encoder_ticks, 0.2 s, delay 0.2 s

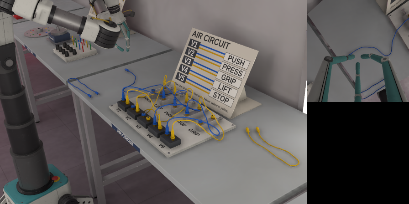R joints 55 35 -65 111 54 -101 -133, 576 -137 149, 17 -5 -98, -94 -31 -14, 23, tips 0 -18 199, 16 9 199, -15 9 200. Torso joints 518. Base. Camera -545 -1766 902, 54 69 -48, 76 -64 -7
2679,2449,1306,3310,2668,899,533,23,0,-18,199,16,9,199,-15,9,200,518,0,0,2048

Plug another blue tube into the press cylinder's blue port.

2658,2377,1357,3180,2721,936,651,23,0,-19,199,16,9,200,-15,9,200,518,0,0,2048
